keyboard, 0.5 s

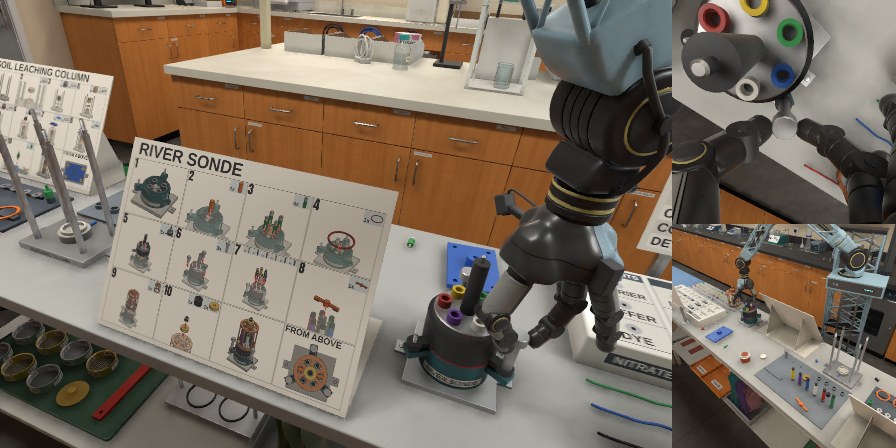R 251 351 343, 0 100 0, 96 0 27, 21, tips 0 -23 176, 30 95 177, 0 21 178, -30 101 174. Base. Camera 480, 3 51 86, 100 -6 0

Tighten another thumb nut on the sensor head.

> z16 thumb 0 -10 0 index 0 24 -15 middle 0 9 0 ring 0 18 -12
